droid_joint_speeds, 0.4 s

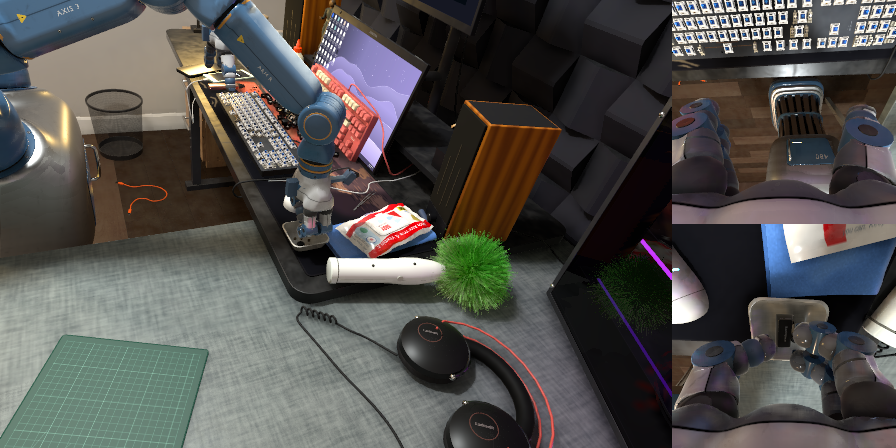R joints -8 58 -50 77 28 52 53, 545 -357 48, 0 0 -100, 0 -100 0, 13, tips 0 -19 108, 15 17 110, -16 17 110. L joints -22 36 -10 95 -16 55 114, 495 85 176, 0 0 -100, 0 -100 0, 115, tips 0 72 116, 15 -71 117, -15 -71 117. Torso joints 100. Camera 215 -976 583, 43 67 -60, 89 -43 16

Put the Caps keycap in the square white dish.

[-0.18, -0.02, 0.03, -0.08, 0.00, -0.13, 0.06, 0.75, 0.000, -0.013, 0.000, 0.000, 0.016, 0.000, 0.000, 0.017, 0.000, 0.00, 0.00, 0.00, 0.00, 0.00, 0.00, 0.00, 0.00, 0.000, 0.000, 0.000, 0.000, 0.000, 0.000, 0.000, 0.000, 0.000, 0.000]
